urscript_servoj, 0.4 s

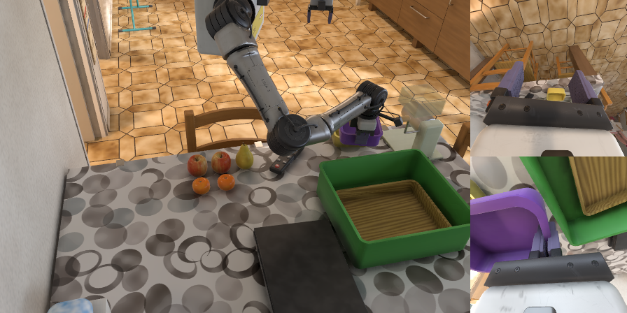R joints 41 36 -55 101 53 -97 44, 487 -201 199, 0 0 -100, 11 -99 0, 4. L joints 8 111 -43 127 88 -51 -56, 282 499 318, 0 0 -100, 99 10 0, 80. Torso joints 480. Camera 330 -1414 1083, -17 75 -64, 98 22 0
servoj([0.7152, 0.6354, -0.9661, 1.7667, 0.9292, -1.6966, 0.7724]) # right
rq_move(245) # right
servoj([0.1473, 1.9452, -0.7473, 2.2240, 1.5340, -0.8847, -0.9747]) # left
rq_move(37) # left
set_torso([0.480])

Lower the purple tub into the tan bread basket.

servoj([0.6954, 0.6673, -0.9180, 1.7457, 0.9399, -1.6864, 0.8466]) # right
rq_move(255) # right
